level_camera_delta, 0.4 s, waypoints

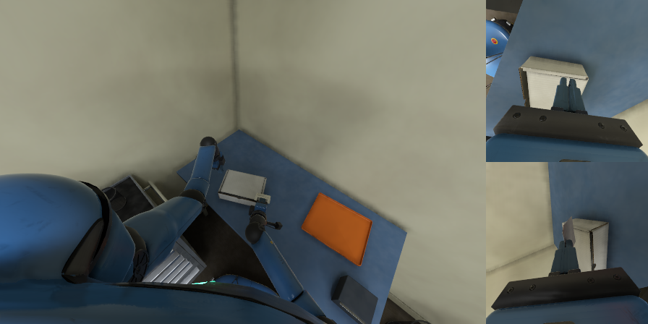R 95 758 384, 22 51 83, -13 86 -50, 0. L -129 787 594, 16 99 4, 24 -8 97, 5. Base. Camera 934, 0 77 64, 100 0 0

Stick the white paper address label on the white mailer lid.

R451503578502499500499 L500499499500500500502 B500500500
